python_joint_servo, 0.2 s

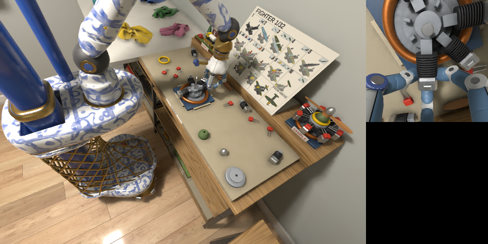R joints 22 29 6 101 -4 51 -49, 502 -144 928, -1 -1 -100, 82 57 -1, 21, tips 0 -19 145, 18 10 145, -13 8 144. Torso joints 518. Base. Camera 52 -597 1451, 35 49 -80, 88 -47 10
arm.servo_j([0.389, 0.501, 0.103, 1.758, -0.076, 0.893, -0.855])
arm.gripper.move(0.021)
arm.move_thumb(0.000, -0.019, 0.145)
arm.move_index(0.018, 0.010, 0.145)
arm.move_middle(-0.013, 0.008, 0.144)
torso.move(0.518)
base.move(0.000, 0.000, 0.000)

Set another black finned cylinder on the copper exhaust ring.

arm.servo_j([0.379, 0.528, 0.095, 1.717, -0.078, 0.935, -0.827])
arm.gripper.move(0.006)
arm.move_thumb(0.001, 0.001, 0.135)
arm.move_index(-0.002, -0.010, 0.130)
arm.move_middle(-0.001, 0.000, 0.137)
